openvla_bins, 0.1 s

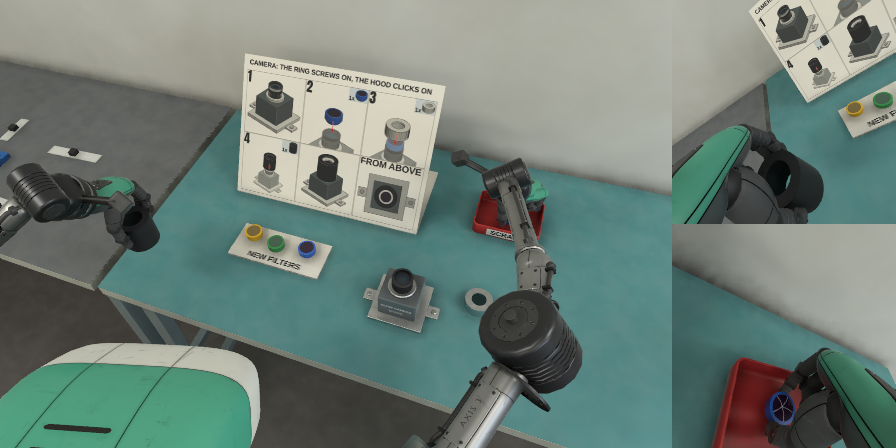R 357 -21 1054, 7 64 77, 67 -59 44, 18, tips 15 24 124, 15 69 125, 6 45 62, -10 43 56, -22 41 51. L -351 5 892, 6 64 76, -18 76 -62, 49, tips 16 -13 124, 24 -78 125, 7 -77 126, -10 -43 56, -22 -42 51. Camera 1636, -6 -64 -77

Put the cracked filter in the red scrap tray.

128 129 129 128 128 128 8 128 128 128 128 128 128 128 128 128 128 128 128 128 128 128 128 128 128 128 128 128 91 128 128 128 128 128 128 128 128 128 128 128 128 128 128 128
